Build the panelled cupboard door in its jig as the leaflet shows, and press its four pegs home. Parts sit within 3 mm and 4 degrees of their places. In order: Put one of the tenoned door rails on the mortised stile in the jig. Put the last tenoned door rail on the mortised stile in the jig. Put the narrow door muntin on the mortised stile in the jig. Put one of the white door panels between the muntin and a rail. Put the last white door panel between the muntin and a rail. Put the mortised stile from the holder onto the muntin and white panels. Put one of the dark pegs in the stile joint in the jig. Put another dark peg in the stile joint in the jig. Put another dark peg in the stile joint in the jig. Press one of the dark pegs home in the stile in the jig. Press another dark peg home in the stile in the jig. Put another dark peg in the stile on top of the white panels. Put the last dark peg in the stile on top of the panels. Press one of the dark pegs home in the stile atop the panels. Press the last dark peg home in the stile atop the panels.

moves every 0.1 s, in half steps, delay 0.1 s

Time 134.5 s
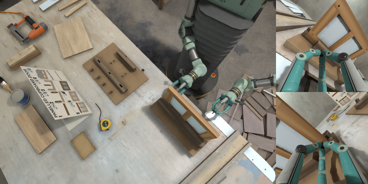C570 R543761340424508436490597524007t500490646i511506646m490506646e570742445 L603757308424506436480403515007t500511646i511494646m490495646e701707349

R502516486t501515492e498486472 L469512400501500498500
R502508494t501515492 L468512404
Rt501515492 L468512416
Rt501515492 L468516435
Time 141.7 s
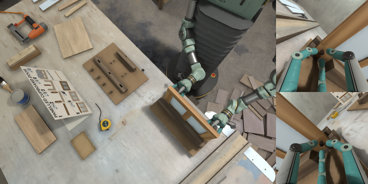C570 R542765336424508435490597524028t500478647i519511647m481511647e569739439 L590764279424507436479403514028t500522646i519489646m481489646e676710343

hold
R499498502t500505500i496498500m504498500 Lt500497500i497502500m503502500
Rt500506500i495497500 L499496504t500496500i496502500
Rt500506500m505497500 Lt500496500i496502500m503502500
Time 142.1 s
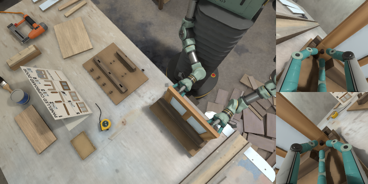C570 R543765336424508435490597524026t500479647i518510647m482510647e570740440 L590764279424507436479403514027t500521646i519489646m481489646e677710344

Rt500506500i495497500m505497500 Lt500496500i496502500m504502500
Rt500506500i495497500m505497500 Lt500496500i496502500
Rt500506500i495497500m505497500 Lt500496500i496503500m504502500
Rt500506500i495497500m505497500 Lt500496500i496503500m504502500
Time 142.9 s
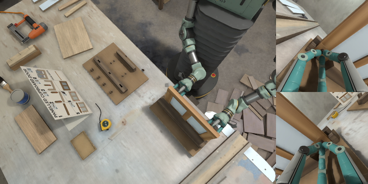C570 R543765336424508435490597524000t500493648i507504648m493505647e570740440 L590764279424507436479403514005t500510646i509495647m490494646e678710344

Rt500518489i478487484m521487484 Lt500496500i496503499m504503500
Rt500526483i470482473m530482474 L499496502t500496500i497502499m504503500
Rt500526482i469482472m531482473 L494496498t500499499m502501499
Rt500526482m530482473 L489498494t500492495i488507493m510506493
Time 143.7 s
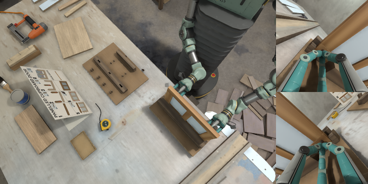C570 R543765336424508435490597523000t500495646i505504646m495504646e570740440 L589765278424507436479403514000t500506646i505497647m493497647e675711344

Lt500492497i488507493m511506494
L486494491t500495498i491505495m508504496
hold
R499498502
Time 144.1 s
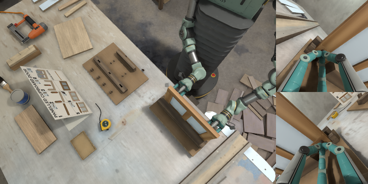C570 R543765336424508435490597524000t500495646i505504646m495504646e570740440 L588765277424507436479403514000t500506646i505496647m493496647e673711344

L489494494500500500500t500495497i490507494m509505495
Lt500494497
Lt500495498i491507494m508505495
Lt500494498i490507494m509506495
R497500501 Lt500493497i489508493m510506494
Li487508492m511507493
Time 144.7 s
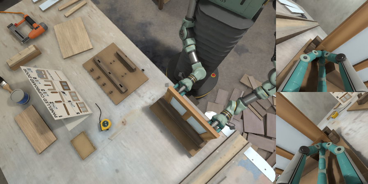C570 R543765336424508435490597523000t500495646i505504646m495504646e570740440 L588765277423507436479403515000t500506646i505496647m493496647e673711344

Lt500492496i486509491m513508492
Lt500491495i485510490m514508491
Lt500490495i484510489m515509490
Lt500489494i483511488m516509489
Li482512488m517510489
Re492498493 Lt500488494i481512487m518511488
Re484494491 Lt500487493i480513486m519511487
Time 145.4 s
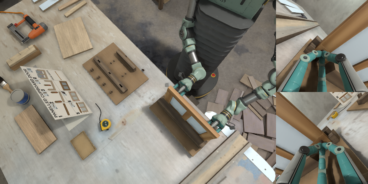C570 R543765336424508435490597523000t500495646i505504646m495504646e570740440 L588765277423507436479403515000t500506646i505496647m493496647e673711344

Re479492487 L491494495t500486492i479513485m520512486
R494496498497504501500 L496492499t500485492i478514484m521512485
R493496496497508503500 L504492506t500484491i477514483m522513484
R492496491 L514490515t500484490i477515481m522513483
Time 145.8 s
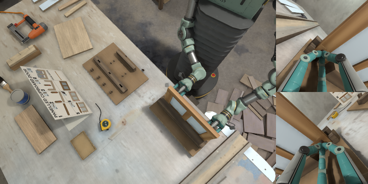C570 R543765336424507435489597523000t500495646i505504646m495504646e567738438 L588765277423507436479403515000t500506646i505496648m493496647e673711343

R490496491 L524490524t500483490i476516480m523514482
R483496493 L528490530t500483489i475516479m524515481
R480496491 L524494529t500483489i475515479m523513481
R480498489 L513496517t500482488i474516478m524514480
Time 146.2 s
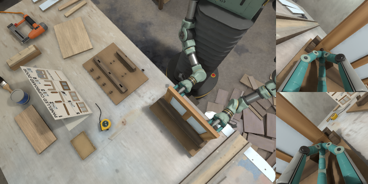C570 R542765335422505438489597522000t500496646i505503646m496504645e569737435 L591764280424507436479403514000t500505646i504496647m494497646e679710344

Rt500524483 Lt500480487i473517477m526514479
Rt500521486i474484478m525484479 Li472518476m527515478
Rt500520487i476485480m523485481 Lt500479486i471518474m527516477
Ri475485480m524485480 Lt500478485i470519473m528516476
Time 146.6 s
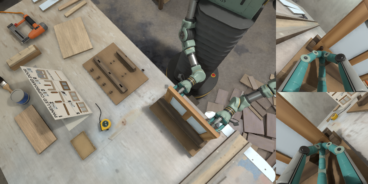C570 R541765334422505438489597522000t500495646i505504646m495504646e568736434 L593764282424507436479403514000t500505646i504496647m494497646e681710344

Rt500521486i474484478m525484479 Li470519472m529517475
Rt500522485i473484477m526484477 Lt500477484i469519471m530517474
Rt500523484i472483476m527483476 Lt500476483i468520469m530517472
Rt500524484i471483475m528483476 L498500499
Rt500524483i471483474m529483474
Rt500525482i470482472m529482473
Rm530482473
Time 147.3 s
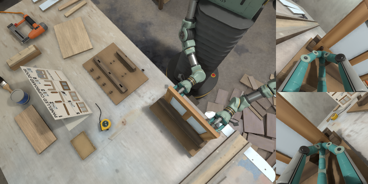C570 R541765334422505438489597522000t500495646i505504646m495504646e568736434 L593764282424507436480403514000t500505645i504496647m494497646e681710344

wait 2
R502496507
R513494519
R527490534501502498500
R530484550500506494500m529482473
R509472564500514481500t500518488i477486481m523486482
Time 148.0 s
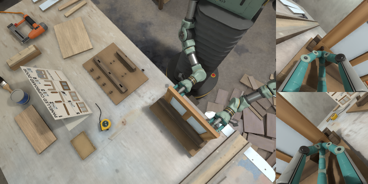C570 R542765336422506438489597523000t500495646i505504646m495504646e569738437 L592764281424507436479403514000t500505645i504496647m494497646e681710344

R479462573500522468500t500505496i491494494m508494494
R452452583499532458500t500494500i504502500m496501500e493522548
R440450590499536451500e492516539
R435454590499538449500t500494500i505503500m494503500e492508525
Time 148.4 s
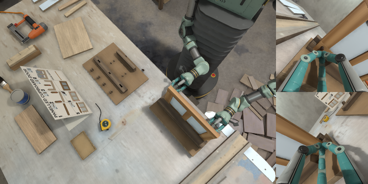C570 R542760346418517445504597523000t500493646i506503646m494503646e570743447 L593764282424507436480403514000t500505645i504496647m494497646e681710344

R438462583499538449500m496503501e494502511
R457476555501528465500m497502501e475494494
Re451488484 L501496504
R493494508e433484480
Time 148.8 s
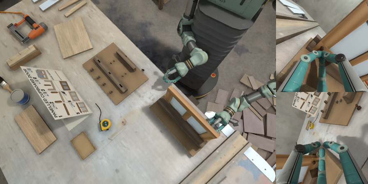C570 R531753363418544465541590517010t500487646i511506646m489506646e568744451 L593764282424507436479403514000t500505645i504496647m494497646e681710344

Re431480480
Re433476479
Re436474475
Re441470475
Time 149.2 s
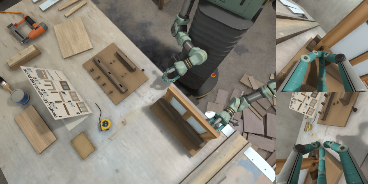C570 R530753364417546467543589517011t500486646i511507646m489507647e556741449 L593764282424507436479403514000t500505645i504496647m494497646e681710344

Re443470473
Re446466472
R499498502e448464471
Re451462470
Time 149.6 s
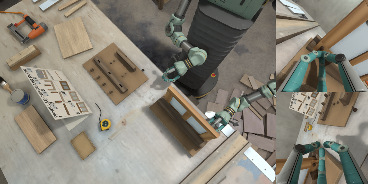C570 R530753364417545467542589517011t500486646i511507646m489507647e545736445 L593764282424507436479403514000t500505645i504496647m494497646e682710344

Re453460470
Re455460469
Re458458468
Re460456466
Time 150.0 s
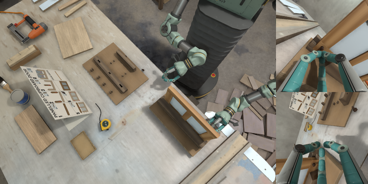C570 R530753364417545467542589517011t500486646i511507646m489507647e537730440 L593764282424507436479403514000t500505645i504496647m494497646e681710344

Re464452463
Re466450462
Re469446460
Re471442459
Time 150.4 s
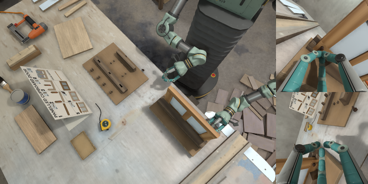C570 R530753364417545467542589517011t500486646i511507646m489507647e530722435 L593764282424507436479403514000t500505645i504496647m494497646e682710344

Re474438456
Re478432451
Re482426446
R501496504501502498500t500499500i501501500m499501500e485418443
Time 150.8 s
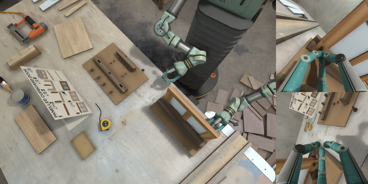C570 R530753364417545467542589516011t500486646i511507646m489507647e526712428 L593764282424507436479403514000t500505645i504496647m494497646e682710344

R485492520501512484500e470428469
R466488541500524466500e448434500
R446490556501536452500e428436527
R440494556501540446500e425444543
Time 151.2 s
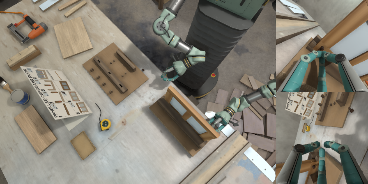C570 R527753366420552472550585514013t500486646i512507646m488507647e520700422 L593764282424507436479403514000t500505645i504496647m494497646e682710344

R439496552501540444500
R442498551501540446500
R444498549501540446500
R446502550501540446500e448500584
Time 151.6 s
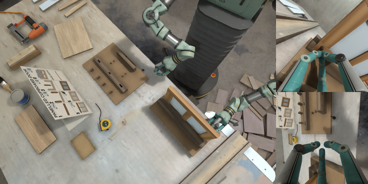C570 R517753376437577490577564498013t500485646i512507646m488508647e507691432 L593764282424507436479403514000t500505645i504496647m494497646e682710344

R445502547499540445500
R444504549499538445500
R443504547498540447500
R443506547501540446500
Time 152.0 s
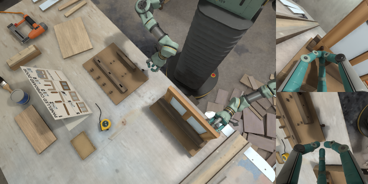C570 R508754385465594502591534476013t500485646i512507646m488508647e498691447 L593764282424507436479403514000t500505645i504496647m494497646e682710344

R443516539501540446500
R446526531501538446500
R452540520499536449500
R457548516498534453500
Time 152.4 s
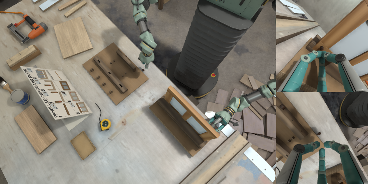C570 R499758392499600506589504454013t500485646i512507646m488508647e494690459 L593764282424507436479403514000t500505645i504496647m494497646e682710344

R468550509498526466500
R478546503500516479500
R487542500501506492500
R492538498
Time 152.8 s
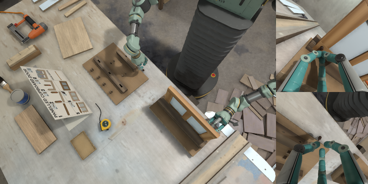C570 R493767394524597504578483439013t500485646i512507646m488508647e496695459 L592764282424507436479403514000t500505645i504496647m494497646e682710344

R496526499
hold
hold
R502498501
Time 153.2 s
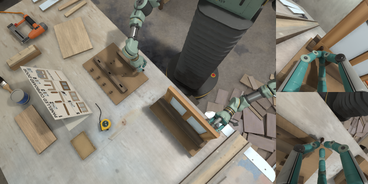C570 R492772393525597504577482439013t500485646i512507646m488508647e498698457 L593764282424507436479403514000t500505645i504496647m494497646e682710344

hold
hold
R501504503
R504512501
R501520503499502502500
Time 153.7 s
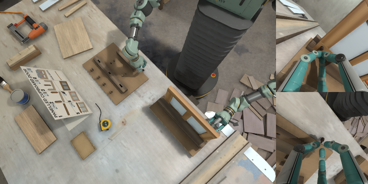C570 R492773393525597504577483439013t500485646i512507646m488508647e498698457 L593764282424507436479403514000t500505645i504496647m494497646e682710344

R499522502
R499516504
R501508503
hold
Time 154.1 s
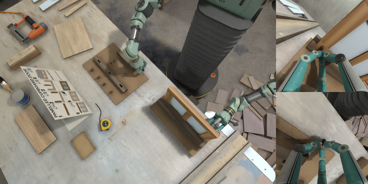C570 R491777393524597504577483438013t500485646i512507646m488508647e499700456 L593764282424507436479403514000t500505645i504496647m494497646e682710344

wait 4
R503496503
hold
R503496503
hold
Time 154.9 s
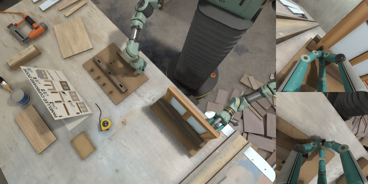C570 R492777393524597504577483438013t500485646i512507646m488508647e499700456 L593764282424507436479403514000t500505645i504496647m494497646e682710344

hold
R504500501
R506504502
R506506502
R505506504
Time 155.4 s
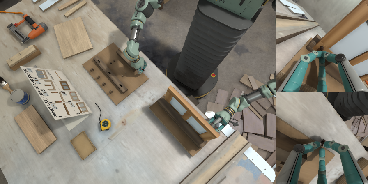C570 R492778393524597504577483438013t500485646i512507646m488508647e500700456 L593764282424507436479403514000t500505645i504496647m494497646e682710344

R505506504
R508506502
R508504502
hold
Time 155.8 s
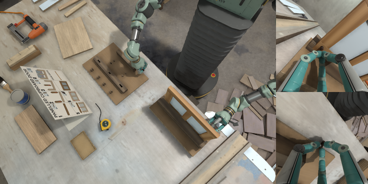C570 R493779394524597504577483438013t500485646i512507646m488508647e500701456 L593764282424507436479403514000t500505645i504496647m494497646e682710344

hold
hold
Rt500504500i496498500m504497500
hold
Rt500505500i496497500m504497500
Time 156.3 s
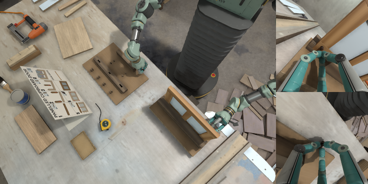C570 R493779393524597504577483438010t500487646i511507647m489506647e500702456 L593764282424507436479403514000t500505645i504496647m494497646e682710344

Rt500505500i496497500m505497500
Ri496497500m505497500
Rt500501499i498499498m503499498
Rt500504497i493496495m507496495
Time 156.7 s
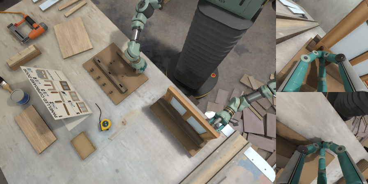C570 R493779393524597504577483438003t500491647i508505648m492504648e500702456 L593764282424507436479403514000t500505645i504496647m494497646e682710344

Rt500508495i490494493m510494492
Ri489494493m511494493
Ri490494494
Rm510495494
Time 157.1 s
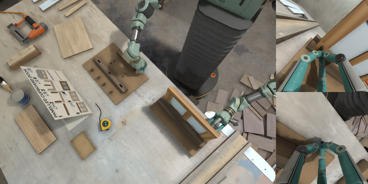C570 R493779394524597504577483438001t500491646i508504646m493504646e500702456 L593764282424507436479403514000t500505645i504496647m494497646e682710344

hold
hold
R501482503 L512486516
R503466503 L524474531e535480496
R501450503 L542458553500502500500
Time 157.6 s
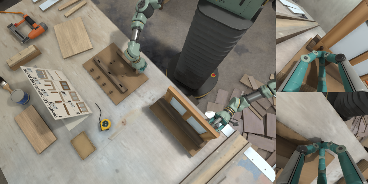C570 R494779394524597504577483438001t500491646i508504646m493504646e500701456 L593764282424507436479403514000t500505645i504496647m494497646e682710344

R503444503 L547450570501504503500t500479485i471519473m528516476
R506442502499500497500 L533448586504516508500t500479486i471518474
R511440499497500495500 L508452593508528515500t500478485i470519472m529517475
R518434491491502489500 L476460587510542522500t500484489i477515480m522513482
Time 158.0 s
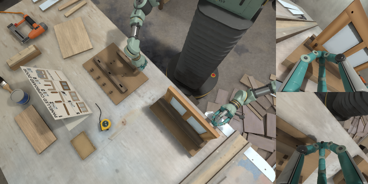C570 R494770394524597503577483438001t500491646i508504646m493504646e497697459 L600756293422507438481403514000t500505645i504496647m494497646e696704344

R529424482485504482500 L454468578513548525500t500496497i492506493m509505494
R545416472478506476500 L441474571512554527500t500506501i504499499m497498500
R559410466474508471500 L437478570515554526500i505498499m497498500e448500479
R568412465471508467500 L439478573515554526500t500506501i505498500m496497501e436502477
